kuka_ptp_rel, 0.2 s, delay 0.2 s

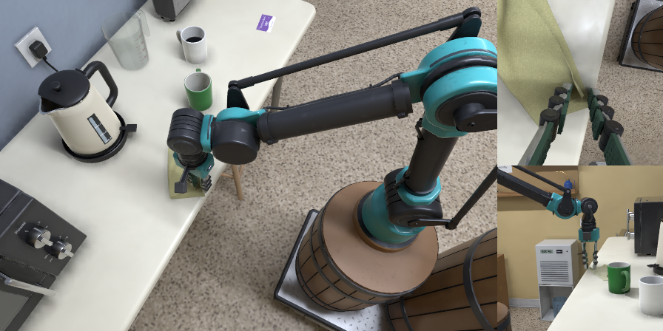R joints -22 15 119 0 90 115, 734 172 925, 0 0 -100, -100 5 0, 25. Camera 464 468 1766, 19 -43 -89, -90 -44 2

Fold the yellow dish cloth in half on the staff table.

PTP_REL {A1 0.06, A2 0.36, A3 0.14, A4 -0.01, A5 0.03, A6 -0.07}
GRIP(8.4)
